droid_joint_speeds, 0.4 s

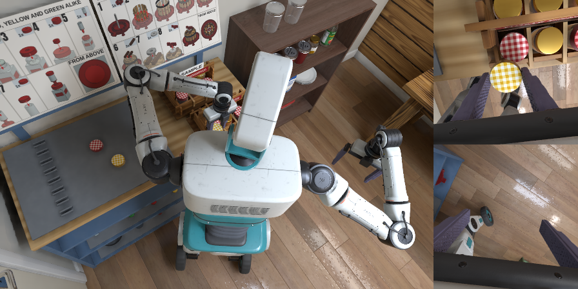R joints -60 56 82 132 -91 113 -141, 190 -484 1007, 0 0 -100, -50 -86 0, 128. L joints 100 24 -102 115 94 -81 125, 368 62 962, 3 3 -100, 57 -82 -1, 57. Torso joints 405. Base. Camera -311 116 2054, 48 -5 -88, 4 -100 8

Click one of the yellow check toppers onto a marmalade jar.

[0.00, 0.00, 0.01, 0.00, 0.00, 0.01, 0.00, 0.00, -0.10, -0.42, 0.02, -0.80, 0.02, -0.01, -0.38, 0.63, -0.001, 0.000, 0.000, 0.000]
